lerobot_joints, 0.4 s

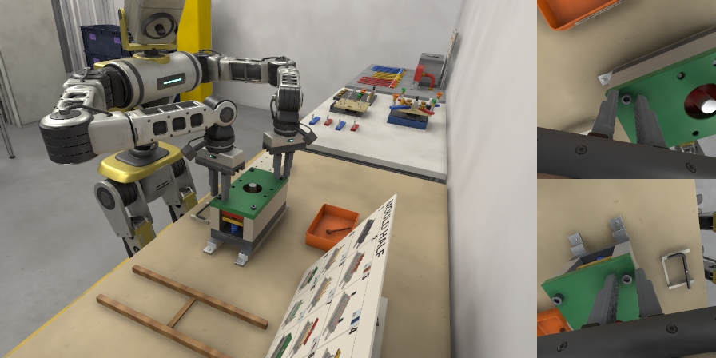R joints 89 48 -86 113 -90 93 157, 405 -176 996, 0 0 -100, -100 4 0, 22. L joints 94 10 -93 75 -85 89 -148, 487 5 998, 0 0 -100, -53 -85 0, 22. Torso joints 439. Base. Camera 832 -778 1436, -39 79 -47, 88 47 6
{"right_j1.pos": 88.8, "right_j2.pos": 47.7, "right_j3.pos": -86.1, "right_j4.pos": 112.7, "right_j5.pos": -89.8, "right_j6.pos": 93.0, "right_j7.pos": 157.4, "right_grip.pos": 20, "left_j1.pos": 94.2, "left_j2.pos": 10.4, "left_j3.pos": -93.4, "left_j4.pos": 75.1, "left_j5.pos": -85.1, "left_j6.pos": 88.6, "left_j7.pos": -147.8, "left_grip.pos": 20, "t1.pos": 438.6, "forward.pos": 0.0, "left.pos": 0.0, "turn_left.pos": 0.0}

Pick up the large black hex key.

{"right_j1.pos": 89.5, "right_j2.pos": 47.2, "right_j3.pos": -84.0, "right_j4.pos": 112.3, "right_j5.pos": -88.1, "right_j6.pos": 95.2, "right_j7.pos": 117.5, "right_grip.pos": 20, "left_j1.pos": 97.0, "left_j2.pos": 15.0, "left_j3.pos": -92.0, "left_j4.pos": 80.8, "left_j5.pos": -83.1, "left_j6.pos": 90.9, "left_j7.pos": -136.3, "left_grip.pos": 20, "t1.pos": 438.6, "forward.pos": -0.1, "left.pos": 0.1, "turn_left.pos": 0.0}
